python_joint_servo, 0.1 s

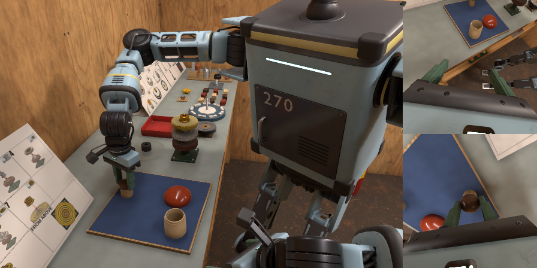R joints 105 57 -119 101 -96 62 -147, 441 -341 63, 0 0 -100, 23 -97 0, 43. L joints 71 45 -66 98 105 -64 -58, 456 111 153, -9 -71 -70, -99 13 0, 95. Torso joints 489. Base. Camera 755 336 638, -60 -63 -49, -73 68 1
right.servo_j([1.833, 0.987, -2.077, 1.771, -1.670, 1.085, -2.563])
right.gripper.move(0.043)
left.servo_j([1.238, 0.785, -1.157, 1.709, 1.826, -1.111, -1.013])
left.gripper.move(0.095)
torso.move(0.489)
base.move(0.000, 0.000, 0.000)

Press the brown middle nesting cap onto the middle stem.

right.servo_j([1.819, 0.980, -2.078, 1.758, -1.674, 1.074, -2.566])
right.gripper.move(0.033)
left.servo_j([1.239, 0.783, -1.157, 1.706, 1.826, -1.113, -1.013])
